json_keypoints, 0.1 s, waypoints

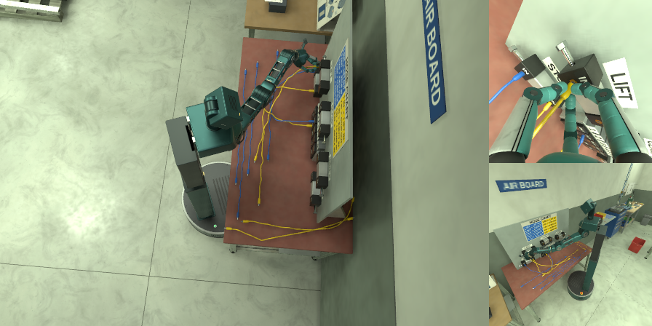R 689 386 239, 78 -30 -54, -6 -91 42, 10, tips 0 -15 154, 9 5 152, -13 8 154. Base. Camera -68 -609 2122, 11 28 -95, 96 -28 3
{"arm": {"points": [594.8, 422.0, 303.8, 689.8, 399.3, 232.5, 687.9, 372.0, 245.1], "thumb": [0.0, -15.1, 153.9], "index": [8.5, 4.9, 152.1], "middle": [-13.0, 7.5, 153.7]}, "base": [0.0, 0.0, 0.000]}

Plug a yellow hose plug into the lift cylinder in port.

{"arm": {"points": [596.0, 421.5, 303.8, 690.6, 394.0, 234.5, 689.3, 375.9, 242.8], "thumb": [0.0, -10.8, 152.3], "index": [8.6, 5.4, 152.2], "middle": [-8.4, 4.6, 151.9]}, "base": [0.1, 0.0, 0.000]}
